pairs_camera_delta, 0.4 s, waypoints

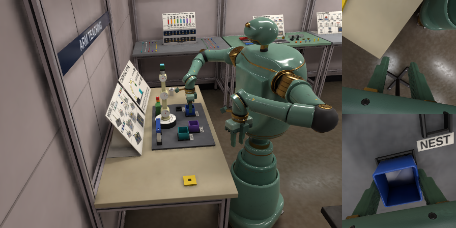R 128 -36 1708, 4 87 49, -5 -49 87, 57. L 292 126 1120, 5 87 50, 89 -27 37, 33. Base. Camera 1727, -5 -87 -50

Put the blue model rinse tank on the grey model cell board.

R: position x=+0 y=+8 z=+5 rotation rx=+0.0 ry=-0.1 rz=+0.1 grip=-10 | L: position x=+0 y=+0 z=+0 rotation rx=+0.8 ry=-0.2 rz=+0.1 | base forward=+0 left=+0 turn_left=+0.0
